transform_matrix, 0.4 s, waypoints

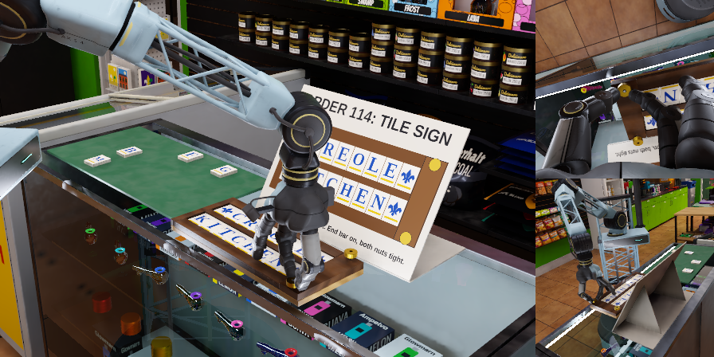R 783 -175 53, -1 2 -100, -50 87 2, 13, tips 0 -20 175, 30 96 176, 0 17 177, -30 96 176. Camera 817 -1239 678, -7 92 -39, 100 8 1
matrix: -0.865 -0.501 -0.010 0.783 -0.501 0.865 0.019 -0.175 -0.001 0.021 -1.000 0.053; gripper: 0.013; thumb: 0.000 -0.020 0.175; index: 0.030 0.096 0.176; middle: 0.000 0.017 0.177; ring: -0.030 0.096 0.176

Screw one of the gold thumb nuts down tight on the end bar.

matrix: -0.936 -0.351 -0.014 0.780 -0.351 0.936 0.013 -0.178 0.008 0.017 -1.000 0.048; gripper: 0.000; thumb: 0.000 -0.011 0.172; index: 0.030 0.103 0.172; middle: 0.000 0.001 0.171; ring: -0.030 0.102 0.172
